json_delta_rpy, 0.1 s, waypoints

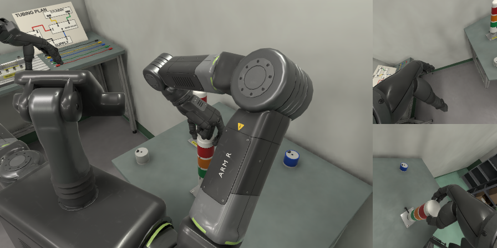R 380 -77 249, 0 -1 -100, 17 -99 1, 44, tips 15 16 124, 24 75 125, 5 75 125, -10 43 56, -22 42 51. L 337 502 359, 0 0 -100, -100 0 0, 96, tips 15 12 123, 21 -106 124, 4 -106 125, -13 -107 122, -28 -104 102. Base. Camera -108 -324 732, 66 42 -62, 50 -86 -5

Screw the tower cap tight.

{"right": {"position": {"x": 0.3, "y": -0.3, "z": 0.4}, "rotation": {"roll": 0.3, "pitch": 0.1, "yaw": 37.6}, "grip": 0.49, "thumb": {"thumb_x": 0.1, "thumb_y": -1.5, "thumb_z": 0.0}, "index": {"index_x": -0.1, "index_y": 2.1, "index_z": 0.1}, "middle": {"middle_x": 0.0, "middle_y": 1.9, "middle_z": 0.0}, "ring": {"ring_x": -0.1, "ring_y": 0.1, "ring_z": -0.1}, "little": {"little_x": 0.4, "little_y": 0.0, "little_z": 0.0}}, "left": {"position": {"x": -0.3, "y": 0.2, "z": -0.1}, "rotation": {"roll": 0.1, "pitch": 0.0, "yaw": 0.0}}, "base": {"forward": -0.1, "left": 0.0, "turn_left": 0.0}}
